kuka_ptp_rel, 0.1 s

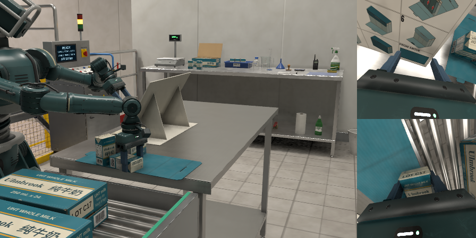R joints 81 26 -87 49 -96 84 52, 616 -245 17, 0 0 -100, -47 -88 1, 63. L joints 60 48 -53 127 48 -91 -126, 488 169 158, 63 -11 -77, -17 -99 0, 78. Torso joints 427. Base. Camera 945 -1456 471, -13 96 -23, 99 14 0

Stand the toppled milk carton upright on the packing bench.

R: PTP_REL {A1 0.49, A2 0.11, A3 0.14, A4 0.00, A5 0.12, A6 0.55, A7 -0.14}
R: GRIP(57.1)
